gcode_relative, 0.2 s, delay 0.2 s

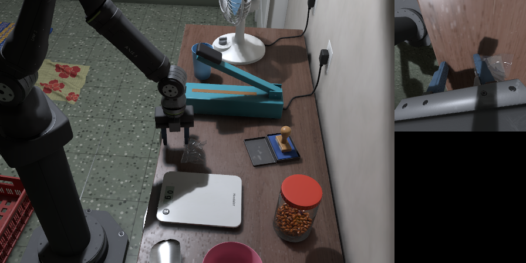R 366 319 833, 1 1 -100, 60 80 1, 53. Camera 1104 -221 1759, -55 46 -70, 64 77 0

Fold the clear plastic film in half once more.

G91 G1 X1.2 Y1.7 Z-0.1 A0.0 B0.0 C0.0 S58.5
